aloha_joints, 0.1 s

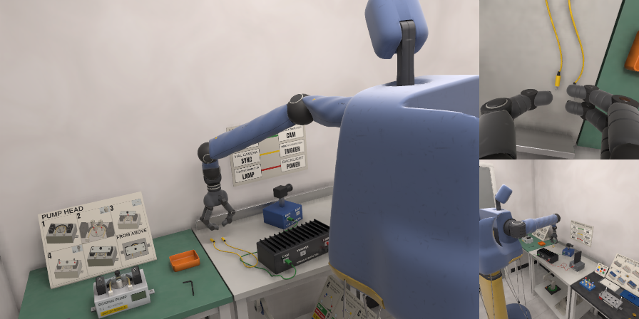R joints 92 1 -120 54 -66 19 63, 950 45 67, -2 0 -100, 11 99 0, 21, tips 0 -22 159, 15 21 160, -15 21 160. Torso joints 822. Base. Camera -505 833 860, 81 -52 -29, -56 -82 -11
[1.606, 0.016, -2.098, 0.943, -1.158, 0.337, 1.100, 0.14, 0.000, -0.022, 0.159, 0.015, 0.021, 0.160, -0.015, 0.021, 0.160, 0.822, 0.000, 0.000, 0.000]

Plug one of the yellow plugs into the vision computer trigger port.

[1.594, 0.019, -2.099, 0.947, -1.143, 0.313, 1.106, 0.14, 0.000, -0.022, 0.159, 0.015, 0.021, 0.160, -0.015, 0.022, 0.160, 0.822, 0.000, 0.000, 0.000]
